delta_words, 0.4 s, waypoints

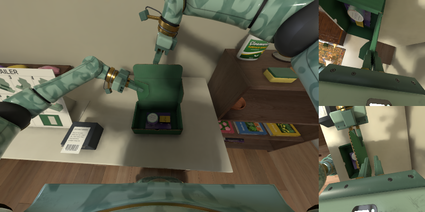R -16 258 413, -33 94 2, 6 0 100, 14. L -88 370 369, 86 50 -8, 5 8 100, 7. Base. Head 0 54. Camera 1315, 0 81 58, 100 0 0

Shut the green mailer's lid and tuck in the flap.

R left 1 up 6 near 24 open 4 L right 0 tipaway 0 close 7 B500500500 E501500
